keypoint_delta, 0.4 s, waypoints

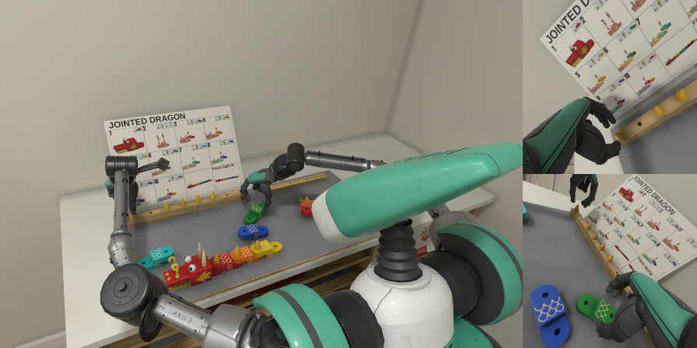R 22 658 886, -2 100 -1, -84 -1 55, 55, tips 15 12 124, 24 82 125, 6 82 126, -10 40 66, -22 39 59. L -342 643 822, 0 100 -1, 46 -1 -89, 31, tips 15 -24 124, 24 -69 125, 7 -69 125, -10 -40 66, -21 -39 60. Base. Camera 726, 3 53 85, 100 -6 0

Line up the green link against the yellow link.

R500527498488499507511500493t500507500i500492500m500491499r500500500l500501500 L500500500502500496498500504t500501500i500499500m500500500r500500500l501500500 B500500500
